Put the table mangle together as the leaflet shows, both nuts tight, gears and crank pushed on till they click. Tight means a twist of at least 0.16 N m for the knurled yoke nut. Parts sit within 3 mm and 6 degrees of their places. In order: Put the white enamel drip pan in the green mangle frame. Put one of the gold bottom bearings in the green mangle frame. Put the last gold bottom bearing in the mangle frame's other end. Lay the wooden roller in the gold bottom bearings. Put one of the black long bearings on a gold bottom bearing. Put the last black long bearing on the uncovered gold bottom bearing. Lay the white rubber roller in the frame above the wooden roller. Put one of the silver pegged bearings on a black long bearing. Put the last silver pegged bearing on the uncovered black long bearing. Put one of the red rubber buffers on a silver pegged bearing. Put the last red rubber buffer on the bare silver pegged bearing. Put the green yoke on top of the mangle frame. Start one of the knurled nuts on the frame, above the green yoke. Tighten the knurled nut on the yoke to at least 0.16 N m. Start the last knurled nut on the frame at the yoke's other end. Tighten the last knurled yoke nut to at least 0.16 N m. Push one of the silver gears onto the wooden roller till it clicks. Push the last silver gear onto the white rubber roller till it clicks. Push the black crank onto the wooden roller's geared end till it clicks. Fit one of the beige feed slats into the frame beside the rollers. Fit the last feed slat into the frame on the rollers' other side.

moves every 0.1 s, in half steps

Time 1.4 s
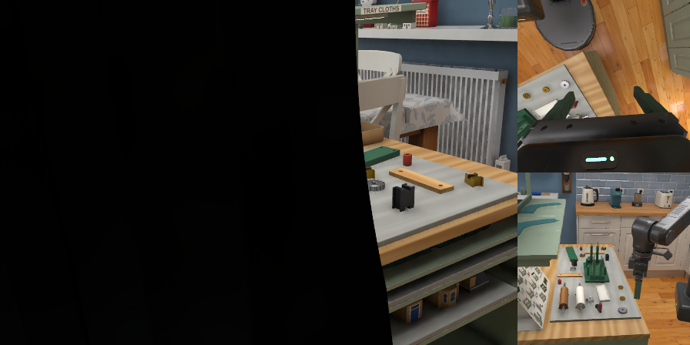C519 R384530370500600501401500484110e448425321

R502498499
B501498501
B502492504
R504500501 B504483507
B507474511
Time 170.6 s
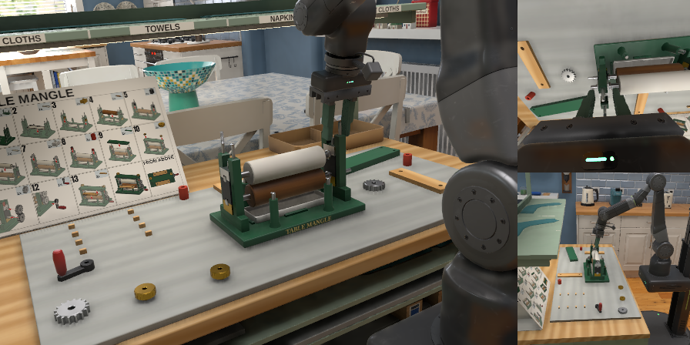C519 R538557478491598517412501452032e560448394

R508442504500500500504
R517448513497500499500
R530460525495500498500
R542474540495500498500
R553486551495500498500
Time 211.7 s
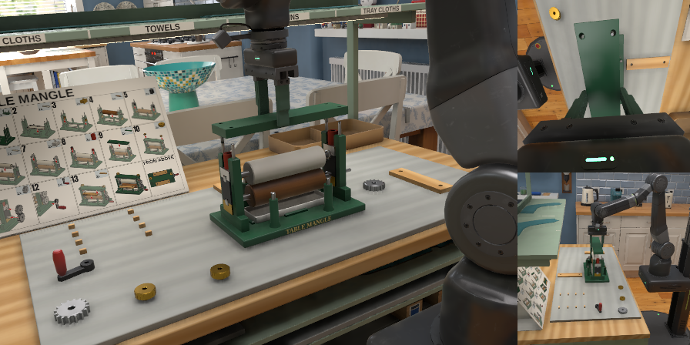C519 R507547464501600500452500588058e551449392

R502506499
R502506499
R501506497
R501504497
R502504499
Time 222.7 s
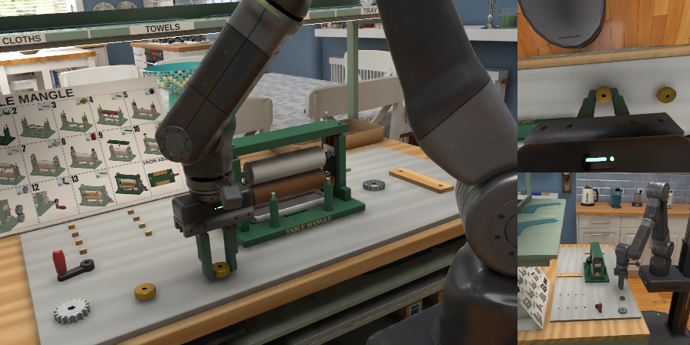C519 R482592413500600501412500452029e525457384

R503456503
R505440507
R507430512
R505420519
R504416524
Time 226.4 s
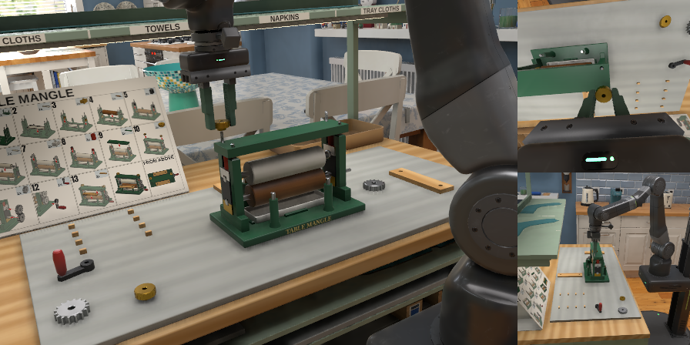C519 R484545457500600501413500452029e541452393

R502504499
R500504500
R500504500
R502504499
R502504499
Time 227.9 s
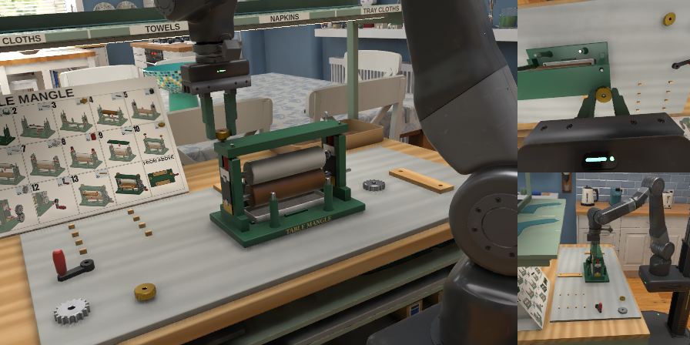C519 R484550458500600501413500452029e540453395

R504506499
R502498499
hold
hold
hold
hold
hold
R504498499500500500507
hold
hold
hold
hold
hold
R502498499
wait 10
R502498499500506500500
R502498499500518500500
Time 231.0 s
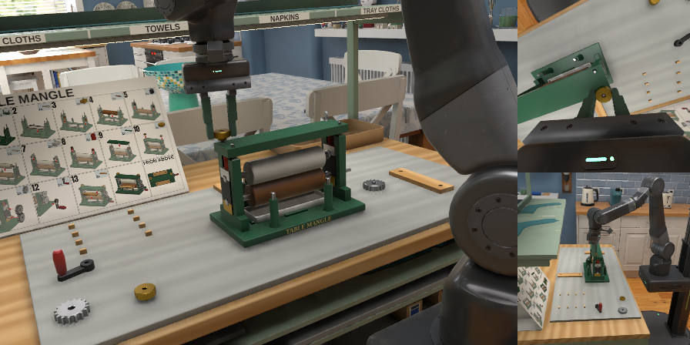C519 R484550458500600501402500482029e540453395

R502498499500530500500
R502498499500532500500
R501498497500532500500
R501498497500530500500
R502498499500530500500
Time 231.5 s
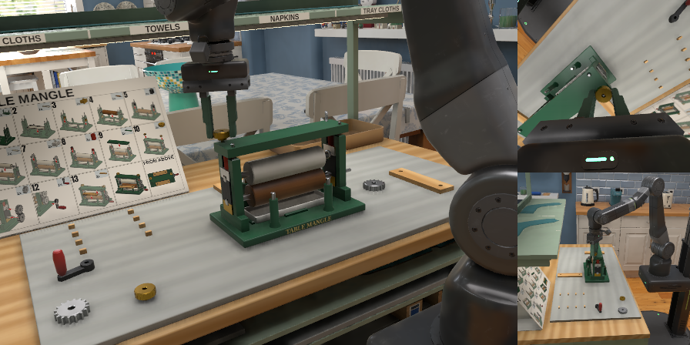C519 R484550458500600501401500511029e540453395

R502498499500532500500
R502498499500532500500
R502498499500530500500
R502498499500530500500
R502498499500530500500
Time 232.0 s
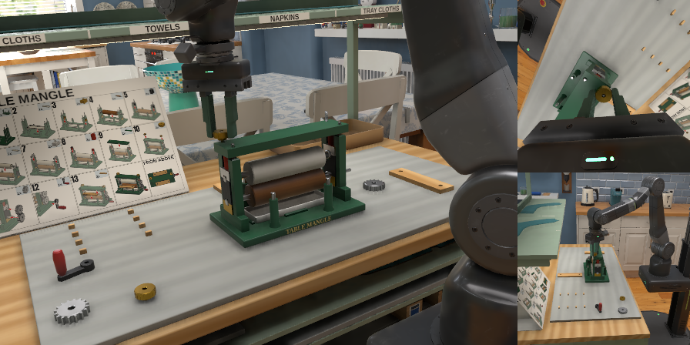C519 R484550458500600501408500539029e540453395

R502498499500530500500
R501498497500526500500
hold
hold
hold
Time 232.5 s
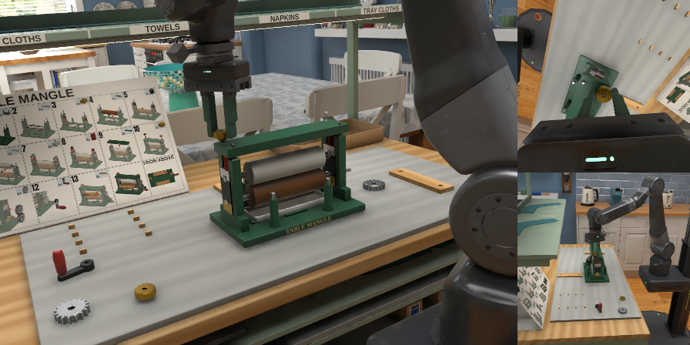C519 R484550458501600501414500552029e540453395

R502498499500512500500
R502498499500536500500
R502498499500554500500
R501498497500562500500
R501498497500562500500
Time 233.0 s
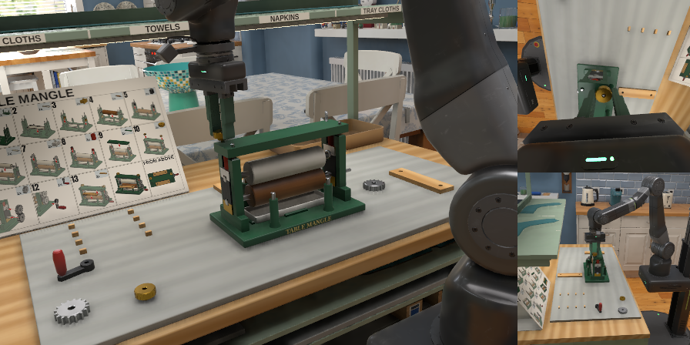C519 R484550457501600500442500581029e540453395

R501498497500562500500
R501498497500562500500
R501498497500562500500
R501498497500562500500
R501498497500550500500
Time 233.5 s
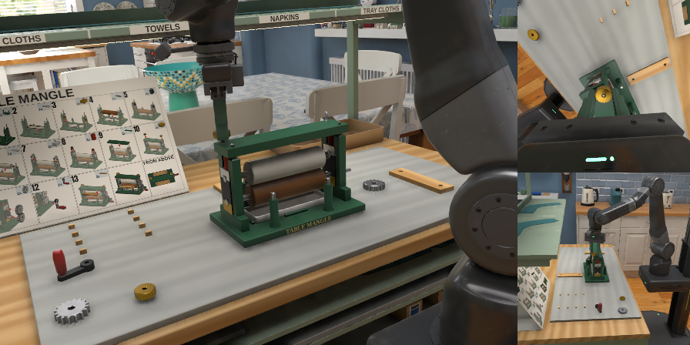C519 R484550457501600500495500600029e540453394

R501498497500526500500
hold
hold
R502498499500500500516
hold
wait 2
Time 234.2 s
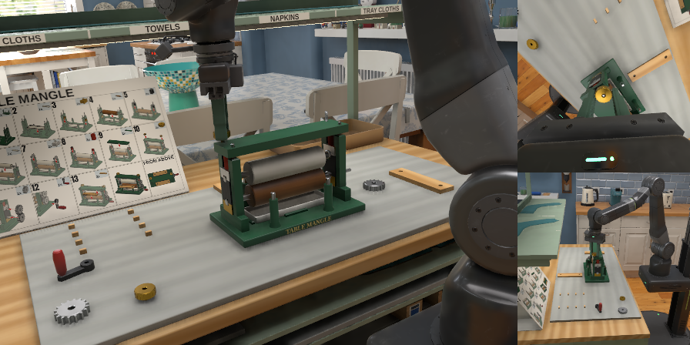C519 R484550457501600500502500600040e540453394

hold
hold
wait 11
R501500497500488500500
R501500497500464500500
R502498499500446500500
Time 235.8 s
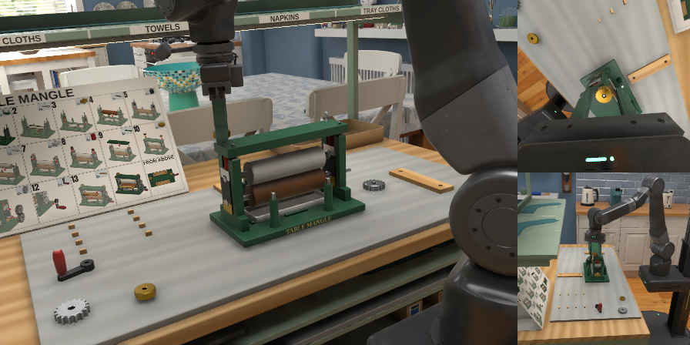C519 R484550457501600500490500600045e540453394

R502498499500438500500
R500498500500438500500
R499498498500438500500
R501498497500438500500
R502500499500438500500
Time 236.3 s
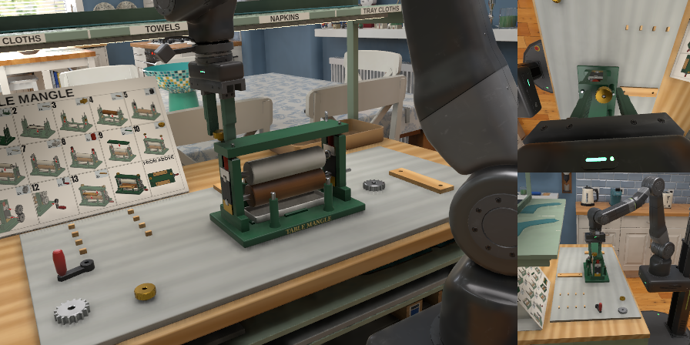C519 R484550457501600501437500578045e540453394

R502500499500438500500
R502498499500438500500
R502498499501438502500
R502498499500440500500
R502498499500440500500
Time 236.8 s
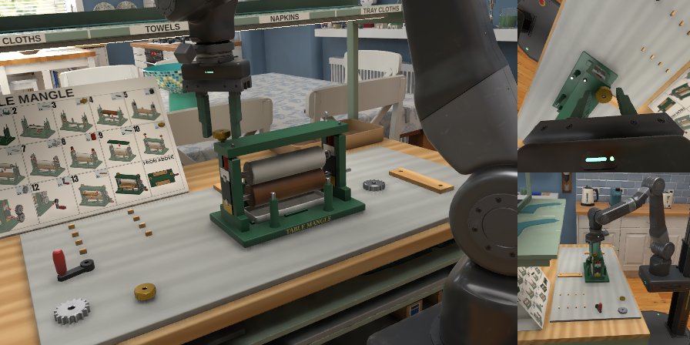C519 R484550457500600501405500531045e540453394

R502500499500438500500
R502500499500438500500
R502498499500438500500
R502498499500438500500
R502498499500438500500
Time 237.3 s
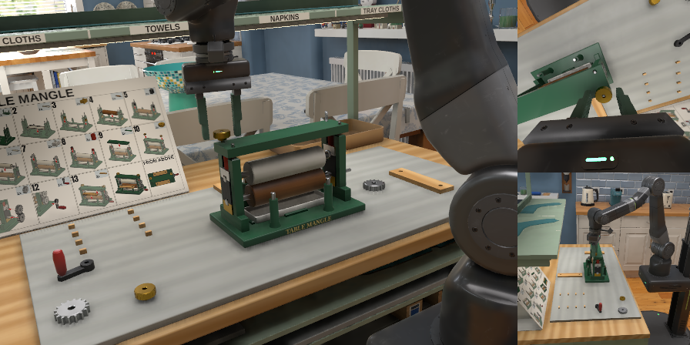C519 R484550457500600501404500473045e540453394

R502498499500438500500
R502498499500438500500
R502500499500438500500
R502500499500438500500
R502498499500438500500
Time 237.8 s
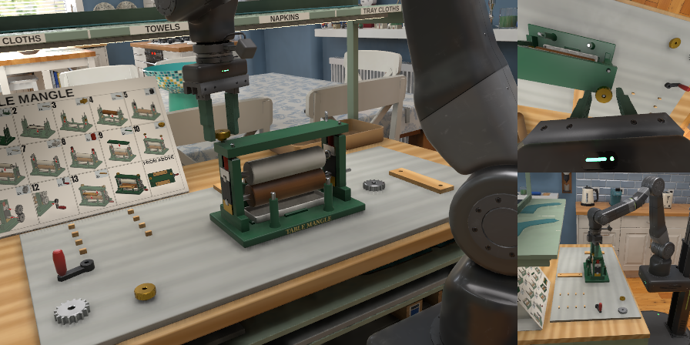C519 R484550458499600501435500424045e540453395

R503498497500440500500
R501498497500440500500
R502498499500438500500
R502500499500438500500
R502500499500450500500
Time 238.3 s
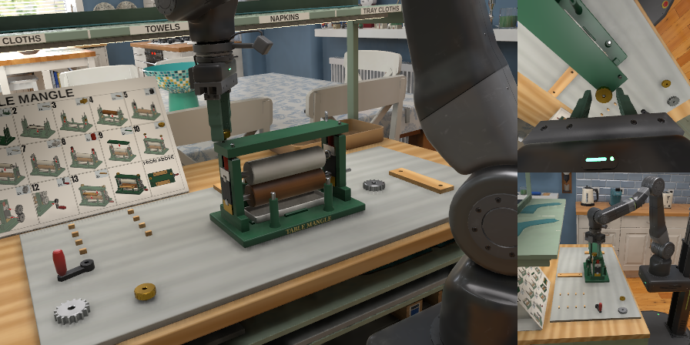C519 R484550458499600500486500401045e540453395

R502498499500474500500
R502498499
hold
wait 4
R501498497500500500497
hold
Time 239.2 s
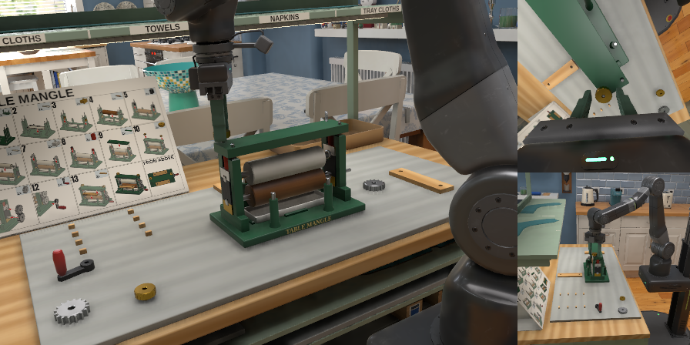C519 R484550457499600500498500400045e540453395

hold
hold
R502498499501500502497
hold
R502500499500500500497
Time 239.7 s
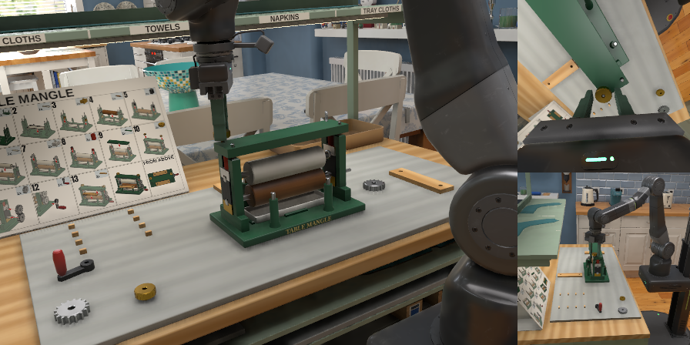C519 R484550457499600500498500400036e540453394

hold
R502498499500500500497
R502498499
R502498499500500500497
hold
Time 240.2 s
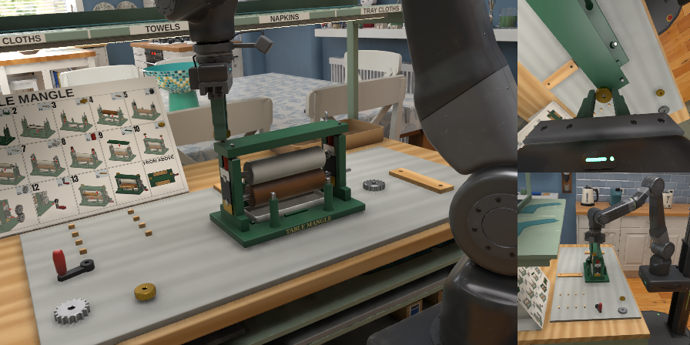C519 R484550458499600500498500400030e540453395

R502498499500500500497
hold
R502500499500500500497
hold
hold
hold
hold
hold
R502498499
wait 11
R502498499500514500500
R502498499500546500500
R502498499500570500500
R502498499500580500500
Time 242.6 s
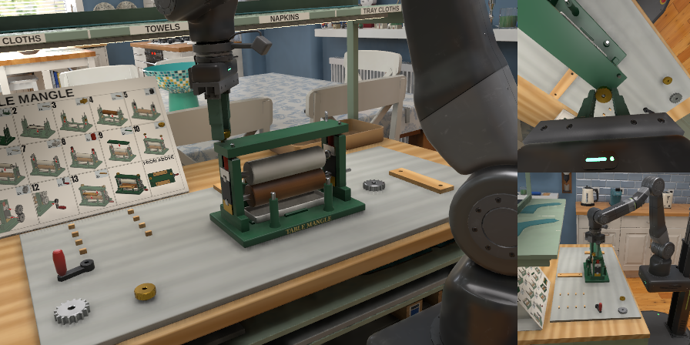C519 R484550458499600500469500405029e540453395

R502498499500580500500
R502498499500580500500
R502498499500580500500
R502498499500580500500
R502498499500580500500
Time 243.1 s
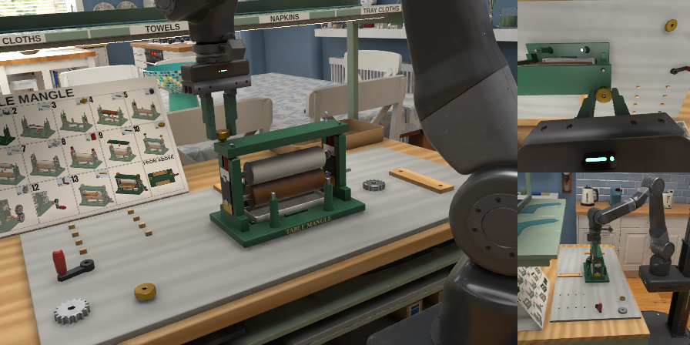C519 R484550457500600501412500452029e540453395

R502498499500580500500
R502498499500580500500
R502498499500580500500
R502498499500580500500
R502498499500580500500
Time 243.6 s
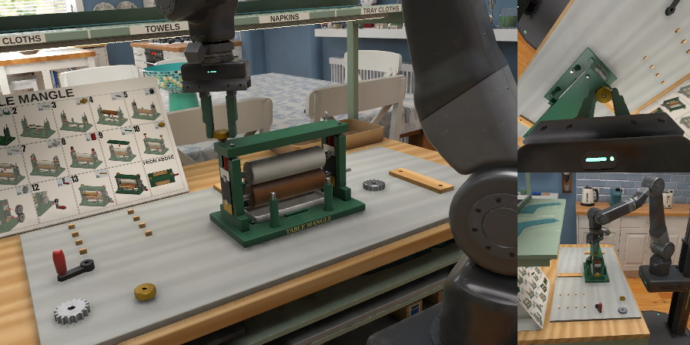C519 R484550457500600501403500524029e540453395

R502498499500580500500
R502498499500580500500
R502498499500580500500
R502498499500580500500
R502498499500580500500
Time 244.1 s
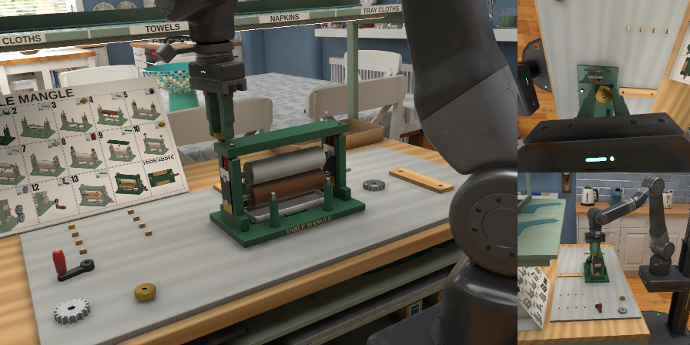C519 R484550457501600500446500584029e540453395

R502498499500580500500
R502498499500580500500
R502498499500564500500
R502498499500534500500
hold
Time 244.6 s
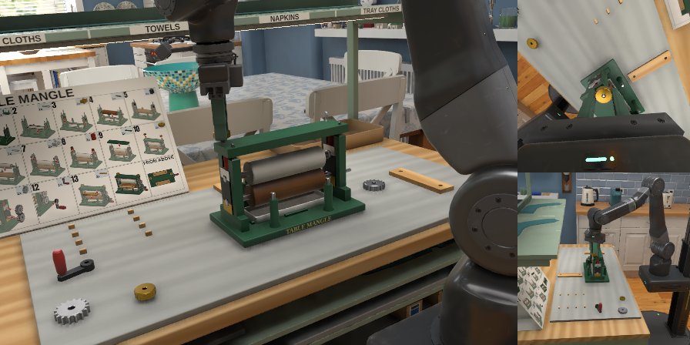C519 R484550457501600500502500600029e540453395

hold
R502498499500500500516
hold
hold
hold
hold
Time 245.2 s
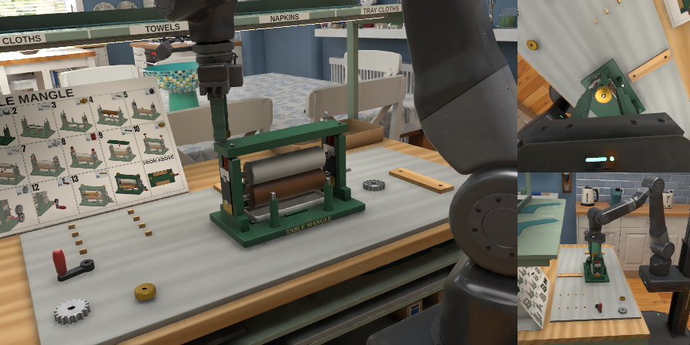C519 R484550457501600500503500600045e540453395

hold
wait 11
R502500499500488500500
R502500499500464500500
R502498499500446500500
R501498497500438500500
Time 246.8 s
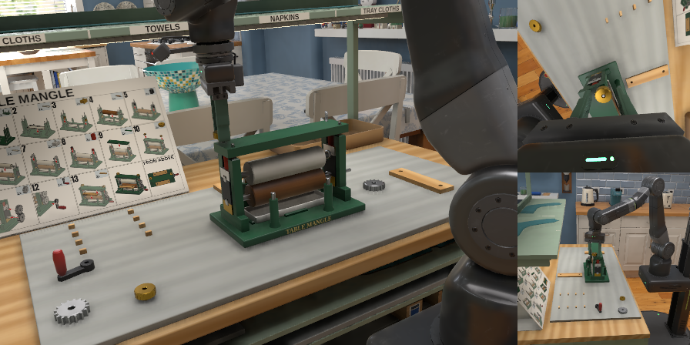C519 R484550457501600500474500597045e540453395

R501498497500438500500
R502498499500438500500
R502498499500438500500
R502500499500438500500
R501500497500438500500
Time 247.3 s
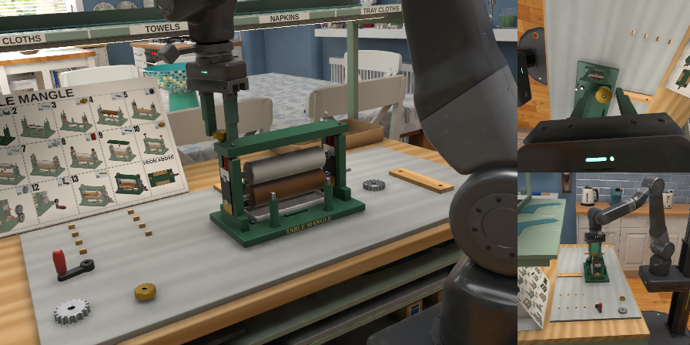C519 R484550457501600501425500566045e540453394

R502498499500438500500
R502498499500438500500
R502498499500440500500
R502500499500440500500
R502498499500438500500
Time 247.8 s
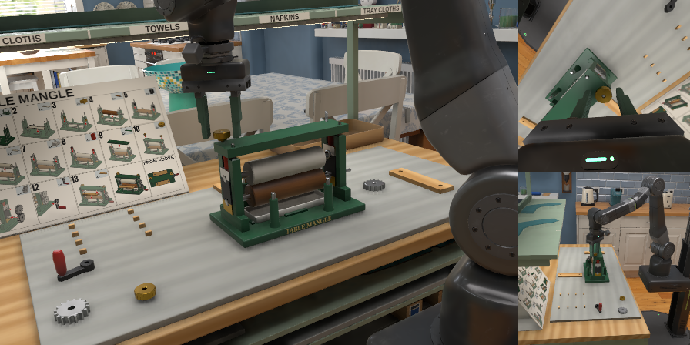C519 R484550457500600501401500514045e540453394

R502498499500438500500
R502498499500438500500
R502500499500438500500
R502500499500438500500
R502498499500438500500
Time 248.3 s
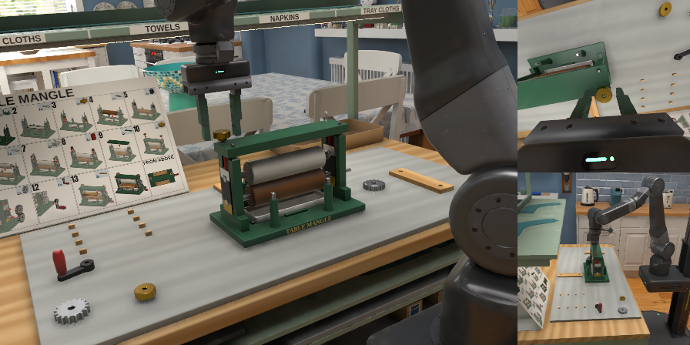C519 R484550458500600501410500457045e540453394

R504498499500438500500
R504498499500438500500
R501498497500438500500
R499498498500438500500
R502500499500438500500
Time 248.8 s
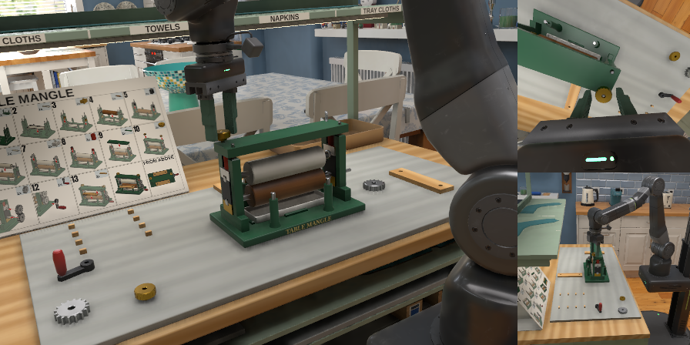C519 R484550457499600501448500414045e540453394

R502500499500440500500
R502498499500440500500
R501498497500438500500
R501498497500450500500
R502498499500474500500
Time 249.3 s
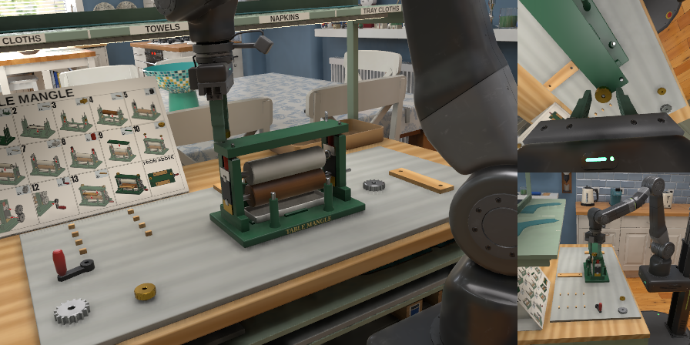C519 R484550457499600500496500400045e540453394

hold
R502500499
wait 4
R502498499500500500497
hold
hold
hold
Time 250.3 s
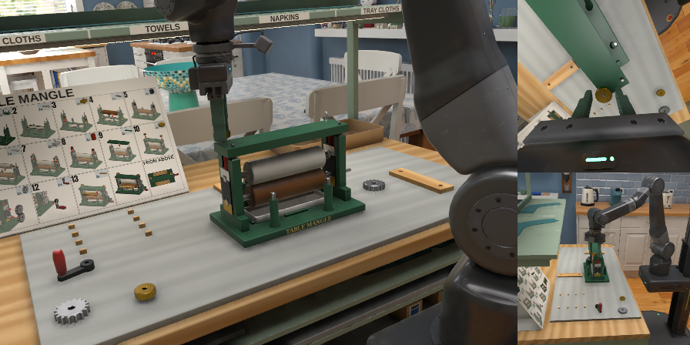C519 R484550458499600500497500400042e540453395

R502498499500500500497
hold
R501500497500500500497
hold
R502498499501500502497
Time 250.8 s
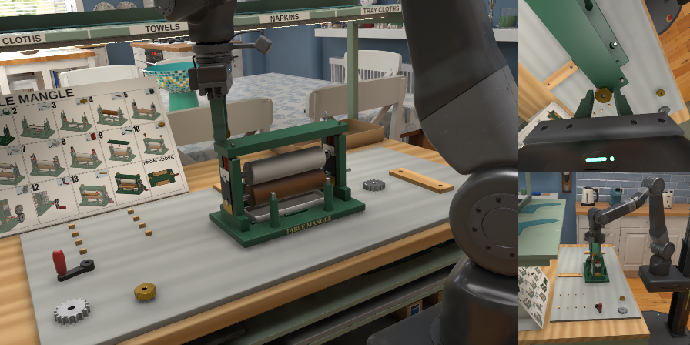C519 R484550457499600500497500400036e540453395

R502498499
R502498499500500500497
hold
R502500499500500500497
hold
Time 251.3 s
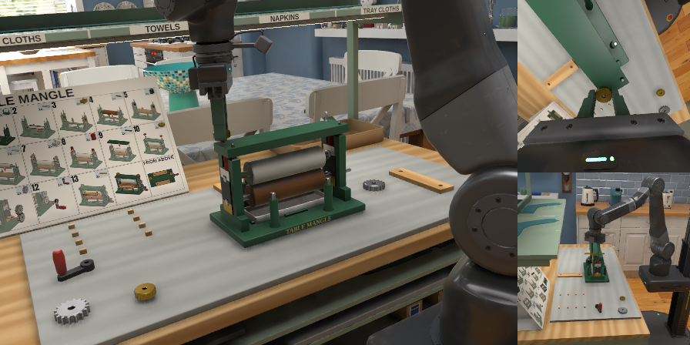C519 R484550458499600500497500400029e540453395

R502500499500500500497
hold
hold
hold
R502498499
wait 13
R502498499500514500500
R502498499500546500500
R502498499500570500500
R502498499500580500500
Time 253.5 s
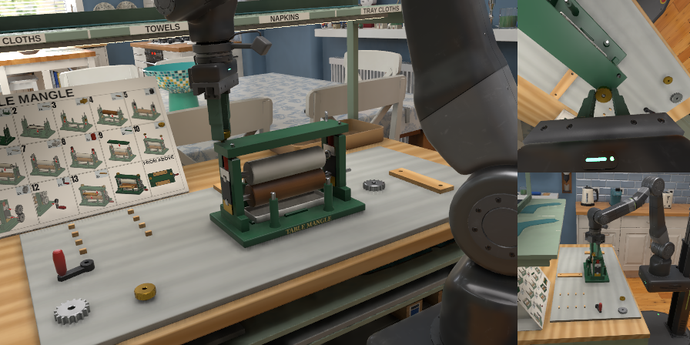C519 R484550458499600500468500405029e540453395

R502498499500580500500
R502498499500580500500
R502498499500580500500
R502498499500580500500
R502498499500580500500
